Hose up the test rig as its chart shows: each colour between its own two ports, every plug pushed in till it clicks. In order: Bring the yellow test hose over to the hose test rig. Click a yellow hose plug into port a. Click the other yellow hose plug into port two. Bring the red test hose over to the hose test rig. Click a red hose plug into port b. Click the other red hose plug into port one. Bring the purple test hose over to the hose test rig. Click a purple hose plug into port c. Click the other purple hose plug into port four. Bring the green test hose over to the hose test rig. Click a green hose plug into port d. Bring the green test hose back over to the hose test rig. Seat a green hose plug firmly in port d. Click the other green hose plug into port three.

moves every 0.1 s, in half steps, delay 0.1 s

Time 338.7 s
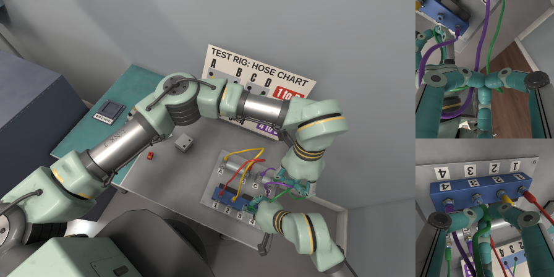C562 R550659272477591533443460571008t500489645i512506646m489505645e597615191 L570620282522594475567504574001t500508634i507496635m492495634e490578315

R500502504
hold
hold
hold
hold
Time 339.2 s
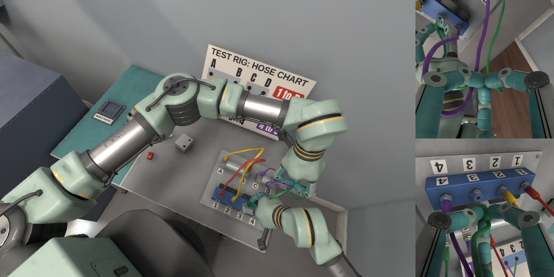C562 R551659274477591534443459571008t500489645i512505646m489505645e597614193 L570620281522594475567504574001t500508634i507496635m492495634e490578315

hold
R497498501
hold
hold
hold
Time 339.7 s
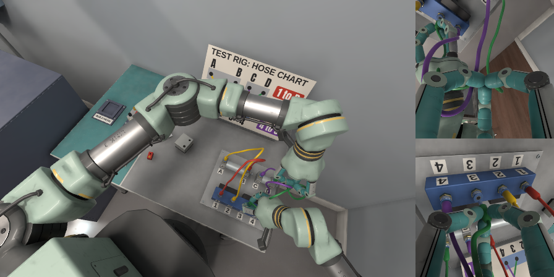C562 R551660274477591534443459571008t500489645i512505646m489505645e597614193 L570620282522594475567504574001t500508634i507496635m492495634e490578315

hold
hold
hold
hold
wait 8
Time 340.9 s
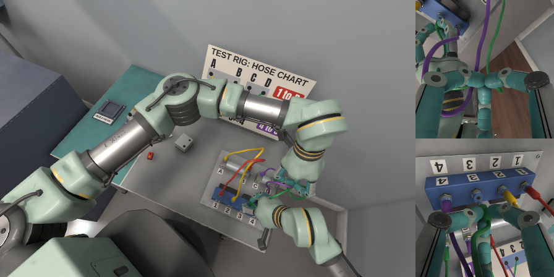C562 R551660274477591534443459571008t500489645i512505646m489505645e597614193 L570620282522594475567504574001t500508634i507496635m492495634e490578315

hold
hold
hold
hold
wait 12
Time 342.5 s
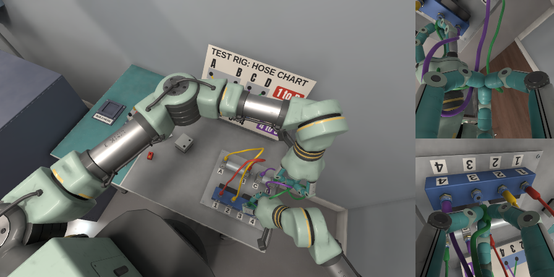C562 R551660274477591534443459571008t500489645i512505646m489505645e597614193 L570620282522594475567504574001t500508634i507496635m492495634e490578315

hold
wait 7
R497496501497502498500
R496496502492502497500
R493496503487500494500
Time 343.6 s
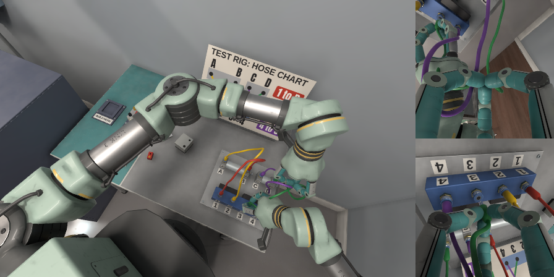C562 R551660274478592533443460572008t500489645i512505646m489504645e597614193 L570620281522594475567504574001t500508634i507496635m492495634e490578315

R492494505483500494500
R493494503483500494500
R494494501487500494500
hold
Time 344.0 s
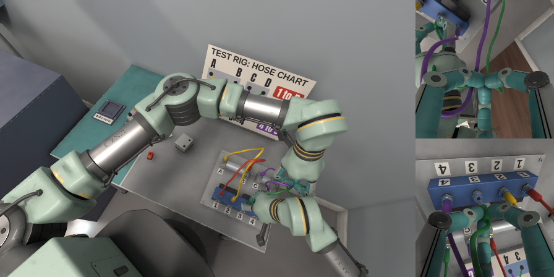C562 R550659274481595524442469575008t500489645i512505646m489504645e596611199 L570620282522594475567504574001t500508634i507496635m492495634e490578315

hold
hold
hold
hold
hold
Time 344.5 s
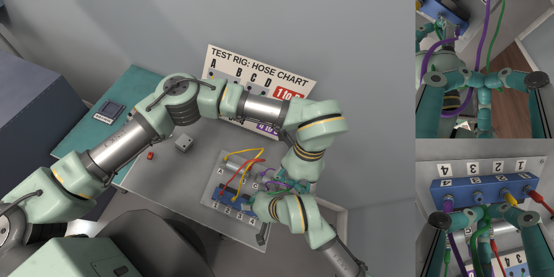C562 R550659274482596523441471576008t500490645i512505646m489504645e596610201 L570620281522594475567504574001t500508634i507496635m492495634e490578315

Re502482504
Re505466503
Re507452504
Re506448506
R497498501e505440510
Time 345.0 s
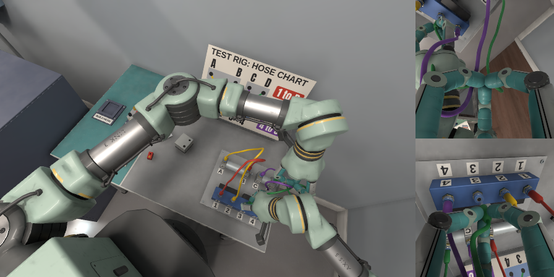C562 R550659274482596522441471576008t500490645i512505646m489504645e597605201 L570620282522594475567504574001t500508634i507496635m492495634e490577315

Re504444509
R497500501497500501500e502460508
R497500501e498476511
R498508499e498490506
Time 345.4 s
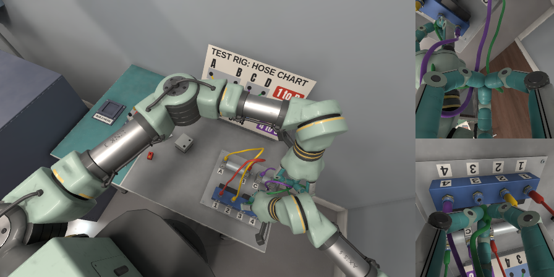C562 R550659274482596522442471576008t500490645i512505646m489504645e598596202 L570620282522594475567504574001t500508634i507496635m492495634e490578315

R497514498498500499500e500502504
R498512499
R497514501
R497510501
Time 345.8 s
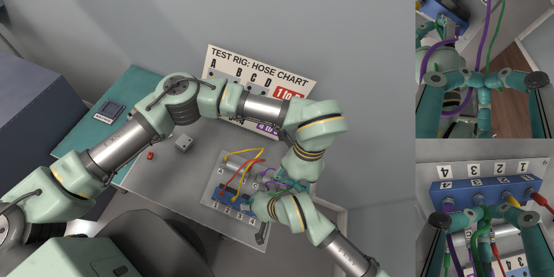C562 R550662274482596521441472576008t500490645i512505646m489504645e597595203 L570621282522594475567504574001t500508634i507496635m492495634e490578315

R496508500
hold
hold
hold
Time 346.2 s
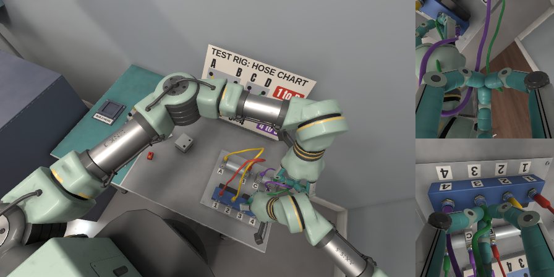C562 R550663274482596522441472576008t500490645i512505646m489504645e597596203 L570620281522594475567504574001t500508634i507496635m492495634e490578315

R497508501t500511494i482491489m517492490
R496510500
R497514498
R497518498
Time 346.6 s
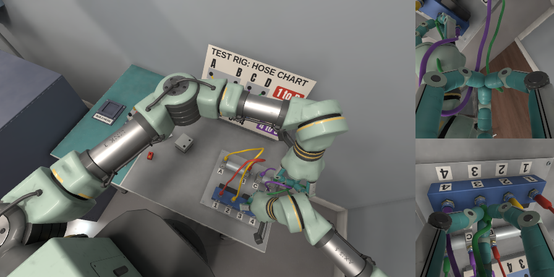C562 R550664275482596521441472576007t500490645i512505646m489504645e597596203 L570620282522594475567504574001t500508634i507496635m492495634e490578315

R497524498
R497528498
R497528498t500511494i481491489m518491490
R497526498t500512494i480490488m518491489
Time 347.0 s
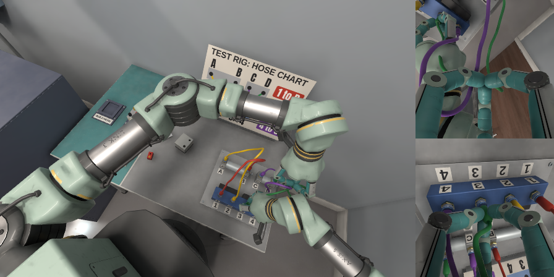C562 R550665274482596522441472576007t500491644i512506646m489505645e597597203 L570620281522594475567504574001t500508634i507497635m492495634e490578315

hold
hold
hold
R496512500
R496504500
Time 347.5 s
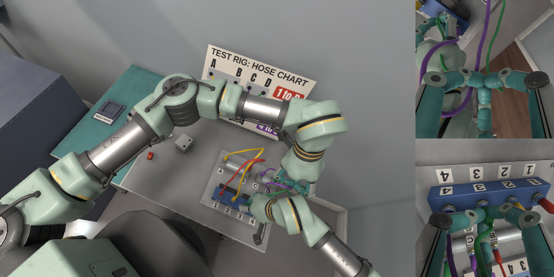C562 R550666274482596522441472576006t500492643i512506646m489505645e597598203 L570620281522594475567504574001t500508634i507497635m492495634e490578315

R494498501
R494492501t500510495
R494492501t500503497i487493492m512495493
Rt500491501i500501498m498503499
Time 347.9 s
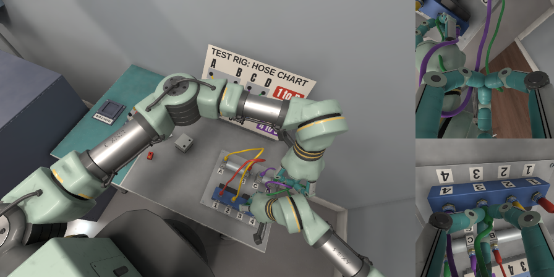C562 R550666274482596521442472576007t500492644i513506646m489504645e597598203 L570621282522594475567504574001t500508634i507497635m492495634e490578315

Rt500483502i509507500m489509501
Rt500483503i511508501m488510502
Ri510508502m488509502
Rt500496500i505503501m495504501
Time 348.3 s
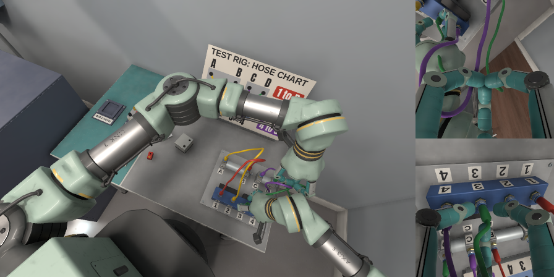C562 R550665274482596521441472576032t500475647i520511646m480512646e597597203 L570620282522594475567504574001t500508634i507497635m492495634e490578315

R498498499m499501500
hold
R500496496
R503492492
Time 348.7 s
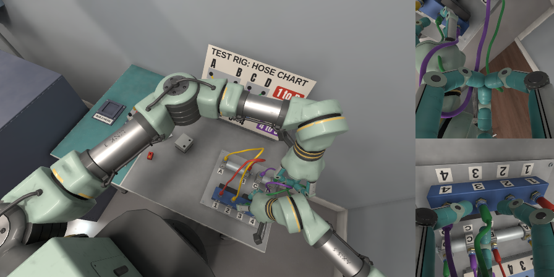C562 R550665274482596521441472576038t500473646i523513647m477514647e597597203 L570620282522594475567504574001t500508634i507497635m492495634e490578315

R508488484
R509484478
R505482470
R496482465 Lt500491493i486507489m513508489
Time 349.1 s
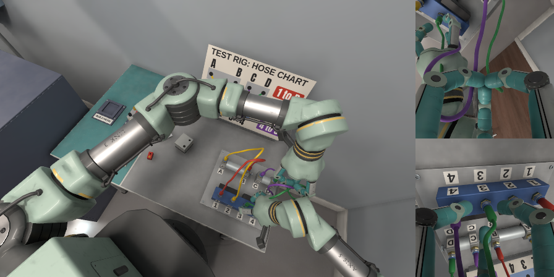C562 R552663271482596521442472576038t500473646i523513647m477514647e598596200 L570620282522594475567504574001t500508634i507496635m492495634e490578315

R490484460 Lt500499499i495502496m505503496
R487484457 Lt500517508i513492506m488493506
R487484457502496501500 Lt500529510i527484509m474485509
R491482454505492503500t500495500i504502500m495502500 Lt500528509i530481509m471483509
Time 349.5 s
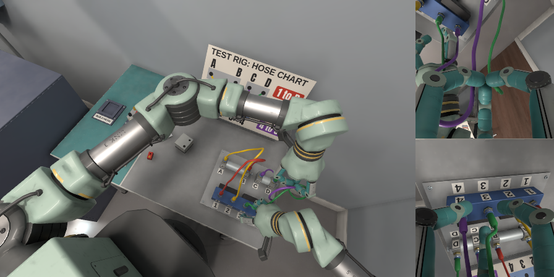C562 R551661264482596521441472576038t500473646i523513647m477514647e599595194 L570620282522594475567504574012t500516638i511494637m488494637e490578315

R495480452507484507500t500487501i511507500m487507500 Lt500520504i527484505m477486505
R499480452509480508500t500487500i511507500m485508499e506494430 Lt500509501i519489501m491494501
R501482461509482508500t500491500m488508499e502496440 L496492500t500506501i512493500m498499500
R502486471508486505500i504502500m492506499e500494455 L493484503t500501499i506496499m501501500
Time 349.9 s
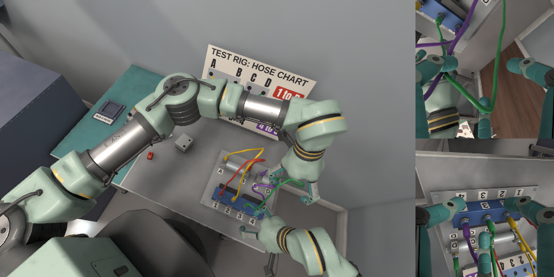C562 R551658256476594524436466569062t500461647i533519647m464520646e600594184 L570620281522594475567504574072t500541645i542476644m463478644e490578315

Rm500501500 L490472508i500500499
R497496493m504498500 L486462510i493504500m501501500
Rm505497501 L484450511i491505500
L483442513i491505500
